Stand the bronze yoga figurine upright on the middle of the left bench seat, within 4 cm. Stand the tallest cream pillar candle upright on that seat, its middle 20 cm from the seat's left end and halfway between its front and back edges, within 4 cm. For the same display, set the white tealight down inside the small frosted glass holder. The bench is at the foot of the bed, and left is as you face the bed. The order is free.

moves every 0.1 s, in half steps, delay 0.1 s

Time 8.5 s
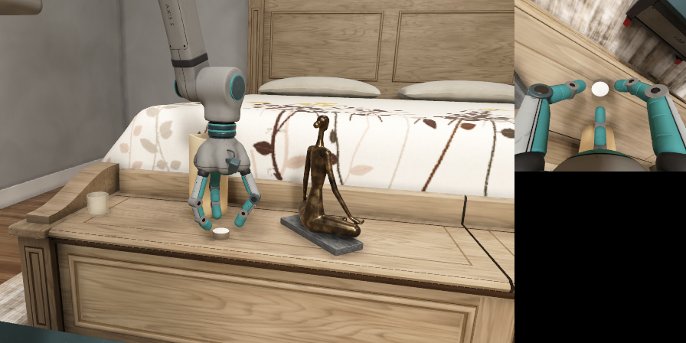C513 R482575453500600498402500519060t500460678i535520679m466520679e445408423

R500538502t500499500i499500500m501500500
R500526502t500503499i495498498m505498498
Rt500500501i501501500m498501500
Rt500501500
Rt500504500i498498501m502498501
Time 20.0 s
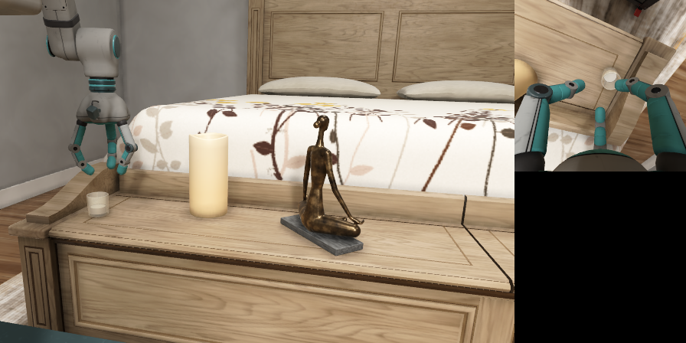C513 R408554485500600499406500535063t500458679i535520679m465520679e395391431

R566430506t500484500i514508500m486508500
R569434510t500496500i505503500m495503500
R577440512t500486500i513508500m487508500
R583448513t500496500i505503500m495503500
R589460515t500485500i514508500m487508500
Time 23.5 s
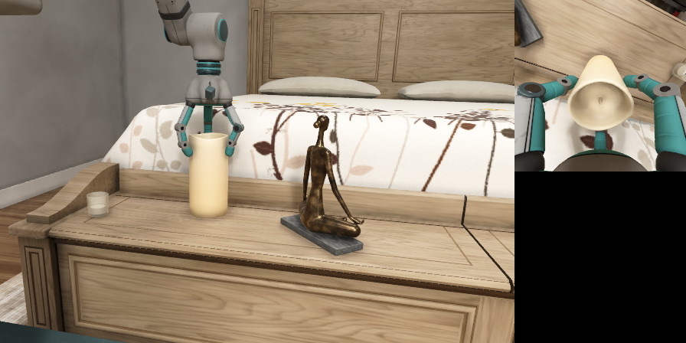C513 R470542495500600499406500535095t500444680i549529680m449530680e429397430

R500512500t500520494i474484491m530483492
Rt500529491i465479485m538479486
Ri465479486
Rm536479487
R500508500t500527492
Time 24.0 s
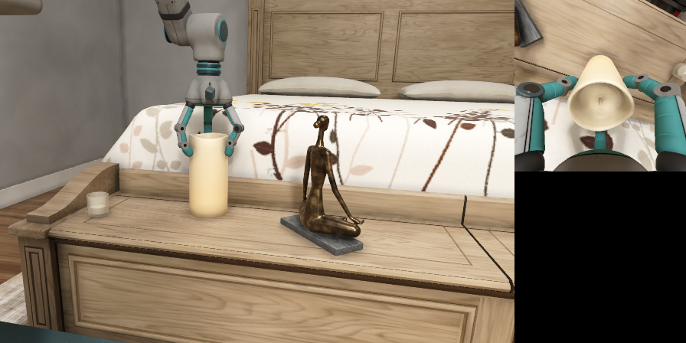C513 R470542495500600499406500535092t500445678i548528679m450529679e429397430

R500496500
R500482500
R502476504
R502484502
R502492502
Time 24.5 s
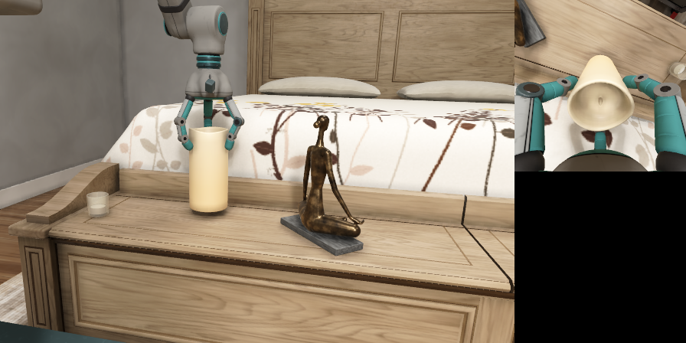C513 R470538495500600499406500535092t500445678i548528679m450529679e429394429

hold
hold
hold
R481506489
R459508476
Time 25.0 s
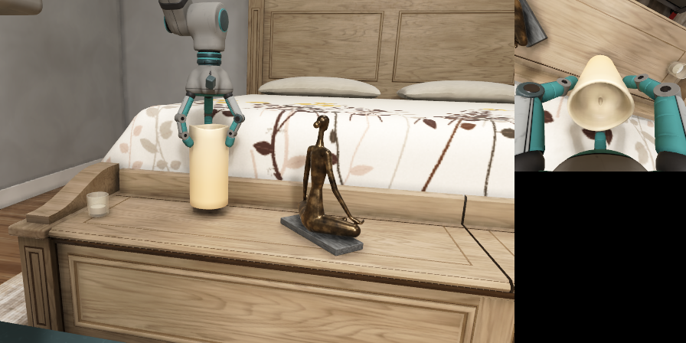C513 R470536495500600499406500535092t500445678i548528679m450529679e429392429

R436508464
R421508456e464454494
R415508453e459454492
R423512452e463466492
R450526467
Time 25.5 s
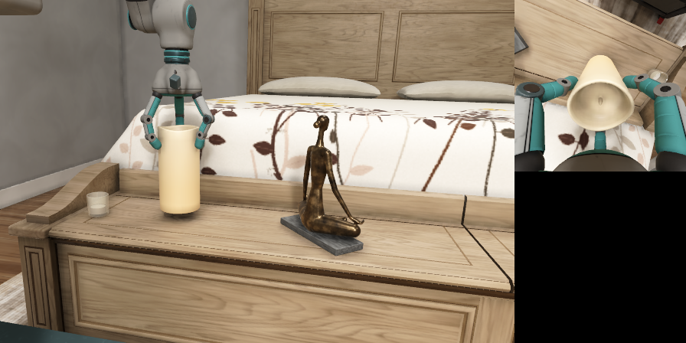C513 R451536484500600499406501535092t500445678i548528679m450529679e420382427

R475538485
R492538494i465481486m536480487
R500528498
R502518502
hold
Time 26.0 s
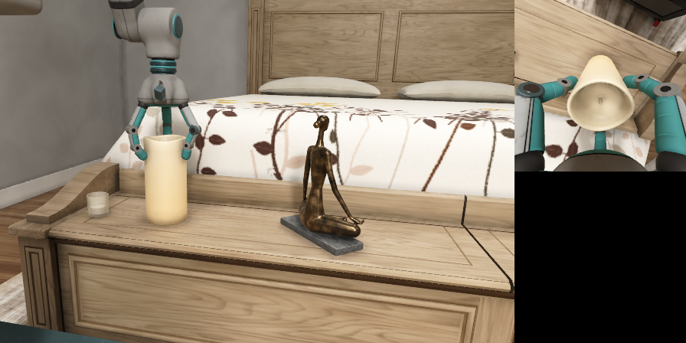C513 R446542481500600499406500535092t500445678i548528679m450529679e417383428

hold
hold
R500514498t500514497i481490495m519489496
R500512498t500499500i500500501m501500500
Rt500498500i502501500m498501500
